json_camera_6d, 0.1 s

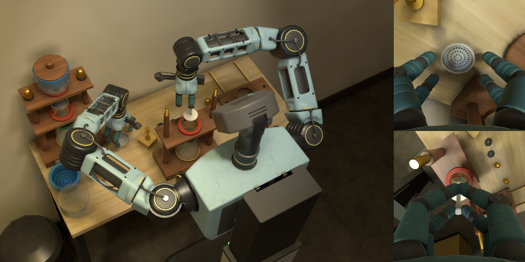R -37 -92 1670, -5 55 84, 0 -84 55, 0, tips 18 -5 129, 19 4 130, -19 9 131, -19 -13 131. L -271 12 1925, -5 55 83, -50 70 -50, 62, tips 19 39 131, 19 -39 131, -19 -39 131, -19 39 131. Camera 1671, 6 -55 -83
{"right": {"position": [-0.037, -0.092, 1.670], "rotation": [-0.999, -0.033, -0.043, 0.004, -0.836, 0.548], "gripper": 0.000, "thumb": [0.018, -0.005, 0.129], "index": [0.019, 0.004, 0.130], "middle": [-0.019, 0.009, 0.131], "ring": [-0.019, -0.013, 0.131]}, "left": {"position": [-0.271, 0.012, 1.925], "rotation": [0.863, 0.444, -0.241, -0.503, 0.703, -0.503], "gripper": 0.062, "thumb": [0.019, 0.039, 0.131], "index": [0.019, -0.039, 0.131], "middle": [-0.019, -0.039, 0.131], "ring": [-0.019, 0.039, 0.131]}}

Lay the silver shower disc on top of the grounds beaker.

{"right": {"position": [-0.036, -0.092, 1.670], "rotation": [-0.999, -0.033, -0.043, 0.004, -0.836, 0.549], "gripper": 0.000, "thumb": [0.018, 0.013, 0.118], "index": [0.019, -0.025, 0.109], "middle": [-0.019, -0.023, 0.109], "ring": [-0.019, 0.020, 0.110]}, "left": {"position": [-0.270, 0.011, 1.925], "rotation": [0.863, 0.445, -0.241, -0.503, 0.703, -0.503], "gripper": 0.062, "thumb": [0.018, 0.039, 0.130], "index": [0.019, -0.040, 0.131], "middle": [-0.019, -0.040, 0.131], "ring": [-0.019, 0.039, 0.131]}}
